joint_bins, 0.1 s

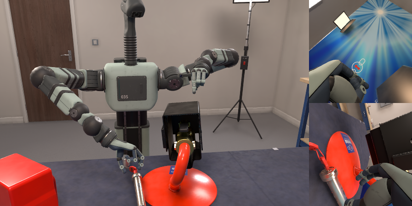R joints 109 31 52 97 6 -11 -113, 549 -17 84, 40 19 -90, -5 98 19, 41, tips 12 13 104, 20 66 105, 5 66 105, -9 33 55. L joints 159 69 44 130 27 22 -54, 524 205 351, 66 -24 -71, -68 23 -70, 0, tips 17 -37 68, 14 -40 105, 5 -37 62, -9 -34 56. Torso joints 730. Camera 1323 -25 565, -95 11 -30, 12 99 0

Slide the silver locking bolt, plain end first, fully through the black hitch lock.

125 125 128 125 127 129 127 129 128 128 128 128 128 128 128 128 128 128 128 128 128 128 128 128 128 128 128 0 128 128 128 128 128 128 128 128 128 128 128 128 128
